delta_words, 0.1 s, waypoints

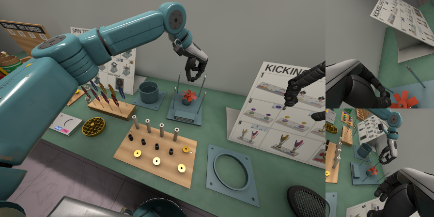R 298 169 149, 0 100 0, -48 0 88, 30, tips 15 25 124, 21 69 125, 4 70 125. L 126 260 396, 0 100 0, -96 0 -26, 5, tips 16 -33 125, 16 -61 125, 7 -44 66. Base. Head 12 49. Camera 427, 0 76 65, 100 0 0

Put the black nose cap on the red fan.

R away 1 open 1t500500500i500499500m500500500 L left 1 down 15 away 3 tipaway 0 close 5t501494498i500505499m500500501 B500500500
